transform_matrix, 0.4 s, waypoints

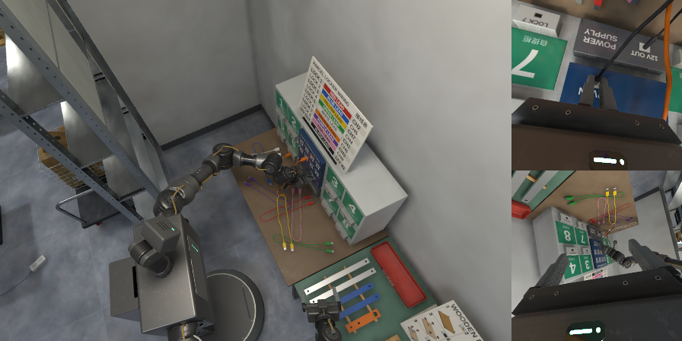R 540 -171 320, 18 80 -57, -98 22 0, 110. L 705 377 182, 69 12 -71, -16 99 0, 11. Base. Camera 378 -339 1643, 5 50 -86, 96 -26 -10
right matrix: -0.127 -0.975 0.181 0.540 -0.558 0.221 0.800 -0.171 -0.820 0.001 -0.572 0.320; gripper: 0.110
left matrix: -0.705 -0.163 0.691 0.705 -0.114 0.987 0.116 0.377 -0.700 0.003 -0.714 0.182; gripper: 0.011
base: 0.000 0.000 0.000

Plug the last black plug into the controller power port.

right matrix: -0.128 -0.975 0.180 0.540 -0.558 0.221 0.800 -0.171 -0.820 0.002 -0.573 0.319
left matrix: -0.698 -0.162 0.697 0.702 -0.115 0.987 0.115 0.376 -0.707 0.000 -0.708 0.182; gripper: 0.000
